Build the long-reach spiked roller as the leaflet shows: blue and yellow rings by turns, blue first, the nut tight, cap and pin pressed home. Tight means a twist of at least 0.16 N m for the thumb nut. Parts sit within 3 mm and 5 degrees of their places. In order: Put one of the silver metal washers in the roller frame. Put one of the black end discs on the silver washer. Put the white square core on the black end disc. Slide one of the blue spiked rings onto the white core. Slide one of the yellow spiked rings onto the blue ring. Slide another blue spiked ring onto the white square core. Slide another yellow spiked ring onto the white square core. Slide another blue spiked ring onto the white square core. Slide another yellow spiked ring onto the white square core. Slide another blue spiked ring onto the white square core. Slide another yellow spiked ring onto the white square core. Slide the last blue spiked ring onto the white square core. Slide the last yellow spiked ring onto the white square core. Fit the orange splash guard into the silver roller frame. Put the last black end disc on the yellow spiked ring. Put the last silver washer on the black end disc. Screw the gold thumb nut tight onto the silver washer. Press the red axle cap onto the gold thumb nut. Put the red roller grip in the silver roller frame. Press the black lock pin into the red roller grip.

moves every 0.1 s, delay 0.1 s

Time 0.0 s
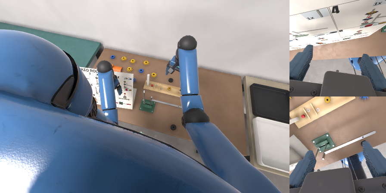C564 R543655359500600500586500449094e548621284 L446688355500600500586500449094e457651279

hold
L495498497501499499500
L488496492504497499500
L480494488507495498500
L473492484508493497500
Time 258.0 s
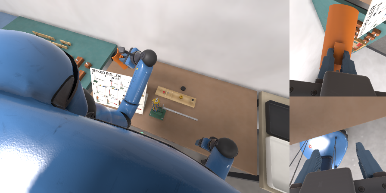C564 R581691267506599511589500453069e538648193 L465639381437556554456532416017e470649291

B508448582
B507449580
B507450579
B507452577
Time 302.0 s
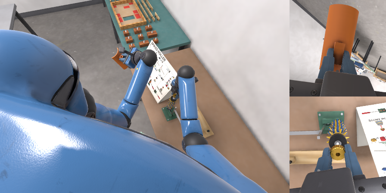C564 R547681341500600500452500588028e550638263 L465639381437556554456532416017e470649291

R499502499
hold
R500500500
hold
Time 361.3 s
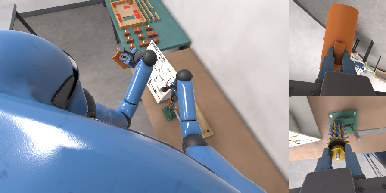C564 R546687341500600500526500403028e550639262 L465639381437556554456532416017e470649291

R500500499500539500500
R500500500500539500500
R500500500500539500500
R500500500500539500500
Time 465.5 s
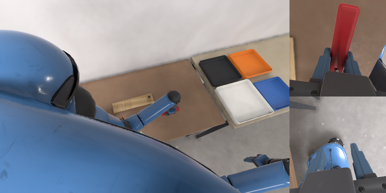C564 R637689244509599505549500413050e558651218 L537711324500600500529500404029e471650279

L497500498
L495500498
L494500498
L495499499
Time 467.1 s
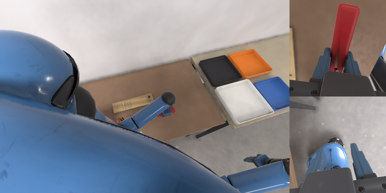C564 R637689244509599505549500413050e558651218 L529711322500600500529500404029e464651275

L495500498
L495499498
L495499498
L495500498
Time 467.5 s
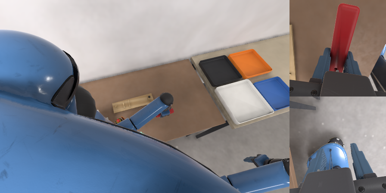C564 R637689244509599505549500413050e558651218 L526711321500600500529500404029e462652274

L495500498
L495500498
L495500498
L495499499
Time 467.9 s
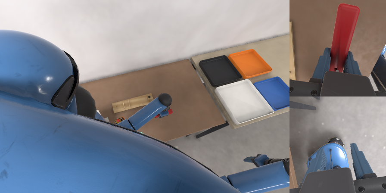C564 R637689244509599505549500413050e558651218 L524711320500600500529500404029e460652272

L495499499
L496499499
hold
hold
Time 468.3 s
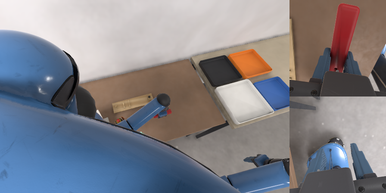C564 R637689244509599505549500413050e558651218 L523711320500600500529500404029e459652272

hold
L499500499
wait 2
L499499500
hold
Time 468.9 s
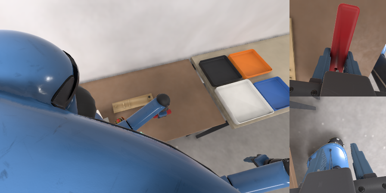C564 R637689244509599505549500413050e558651218 L522711320500600500529500404029e459652271

L498500499
hold
L499499500
L499499500
hold
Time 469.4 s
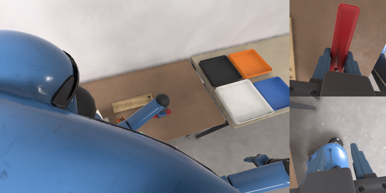C564 R637689244509599505549500413050e558651218 L522711320500600500529500404029e458652271

L498500499
hold
L500499500
L500500500
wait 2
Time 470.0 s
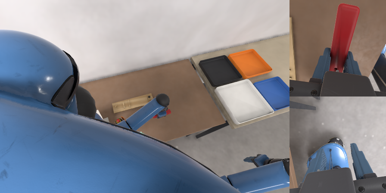C564 R637689244509599505549500413050e558651218 L522711320500600500529500404029e459652271

hold
hold
L499499499500500500515
L499500499500500500513
hold
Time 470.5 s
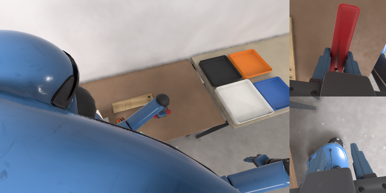C564 R637689244509599505549500413050e558651218 L522711320500600500529500404036e458652271

L500499500
hold
hold
hold
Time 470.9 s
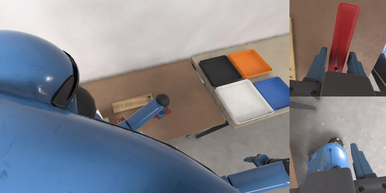C564 R637689244509599505549500413050e558651218 L522711320500600500529500404042e458652271

L500500500
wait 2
L499490500
L499479501
L498475507
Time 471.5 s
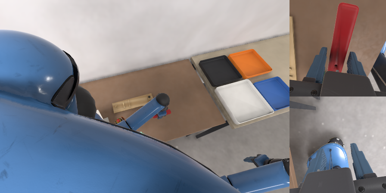C564 R637689244509599505549500413050e558651218 L521707320500600500529500404042e459652271

L496476514
L492485525
L489495534
L489500538501500500500
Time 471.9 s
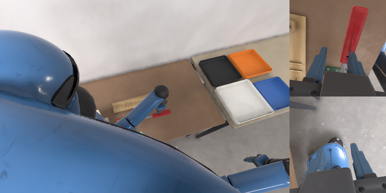C564 R637689244509599505549500413050e558651218 L518700330500600500529500404042e462652275

L488503538
L488508537
L489511537500499500495
L489514536
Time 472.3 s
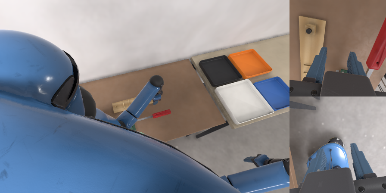C564 R637689244509599505549500413050e558651218 L513703347501600500529500404042e467651282

L489516534501500500492
L490519532
L491521529
L493524521
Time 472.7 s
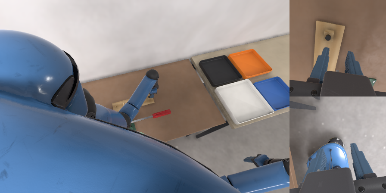C564 R637689244509599505549500413050e558651218 L508712361501600500529500404034e470649291

L496526512
L498523506
L499516503
L500508501
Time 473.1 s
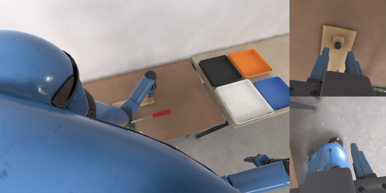C564 R637689244509599505549500413050e558651218 L507722365501600500529500404034e471647295

hold
L500500500
hold
L500500500500500500503
L500502499
L500504499500500500496
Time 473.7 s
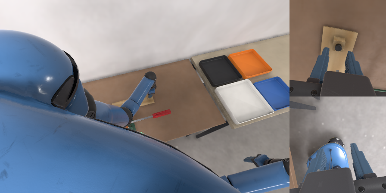C564 R637689244509599505549500413050e558651218 L507723365501600501529500404034e471647295

L500505499
L500505500
L500506500
L500506500500500500491
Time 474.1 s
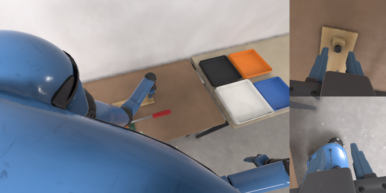C564 R637689244509599505549500413050e558651218 L507725365501600500529500404032e471647296

L500505500
L500505499
L500505499
L500505499
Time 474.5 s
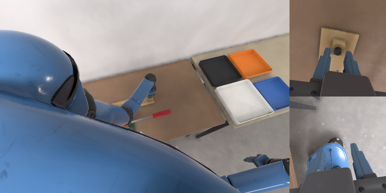C564 R637689244509599505549500413050e558651218 L507728365500600500529500404028e472647296

L499505499
L500505500500500500503
L500505501
L500505500
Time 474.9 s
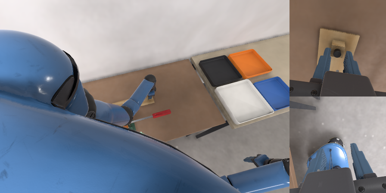C564 R637689244509599505549500413050e558651218 L507730365501600500529500404028e472647297

L500505500
L500503500500500500495
L500501500
L500500500
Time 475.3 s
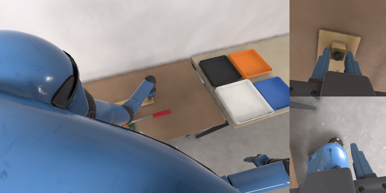C564 R637689244509599505549500413050e558651218 L507732365500600500529500404031e472646298

hold
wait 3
L500500500500500500494
L500501500500500500474
hold
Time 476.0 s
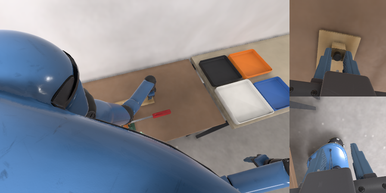C564 R637689244509599505549500413050e558651218 L507732365500600500529500404026e472646298

hold
hold
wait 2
L500499500
L500497500
